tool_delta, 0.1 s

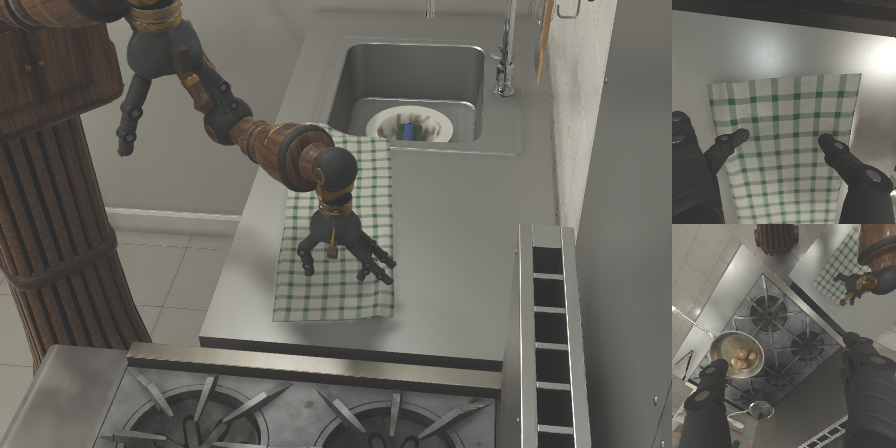R -236 642 984, 0 100 0, 80 0 60, 126, tips 0 -75 145, 23 74 147, 0 74 147, -23 74 147. L -51 1145 1231, -4 100 -2, -99 -4 14, 79, tips 0 49 145, 23 -101 130, 0 -48 147, -23 -103 129. Camera 1225, -3 64 77, 100 4 0

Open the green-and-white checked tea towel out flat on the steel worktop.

R500500500 L514500514504497491501t500500500i500499499m500500500r500500500
